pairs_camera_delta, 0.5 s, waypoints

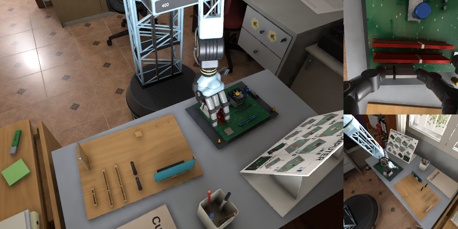R 144 -35 970, 7 67 74, 52 61 -60, 49, tips 0 -37 176, 30 95 176, 0 35 178, -30 94 177. Camera 1552, -1 -61 -79

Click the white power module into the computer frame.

position x=+0 y=-2 z=-3 grip=-15 thumb thumb_x=+0 thumb_y=+5 thumb_z=-1 index index_x=+0 index_y=+0 index_z=+0 middle middle_x=+0 middle_y=-10 middle_z=-2 ring ring_x=+0 ring_y=+1 ring_z=+0
